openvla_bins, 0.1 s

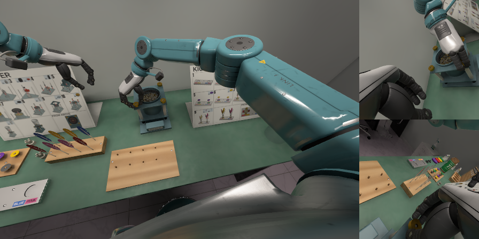R -191 -69 522, 0 60 80, -90 35 -26, 19, tips 16 28 124, 21 63 125, 4 63 126. L -358 -136 456, 0 60 80, -57 66 -50, 19, tips 15 -30 125, 21 -64 126, 4 -64 125. Base. Head -19 53. Camera 534, 0 -60 -80

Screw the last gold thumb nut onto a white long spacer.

128 128 128 128 137 137 11 128 130 127 128 127 128 128 128 128 128 128 128 128 128 128 52 128 128 128 128 128 128 128 128 128 128 128 128 128 128
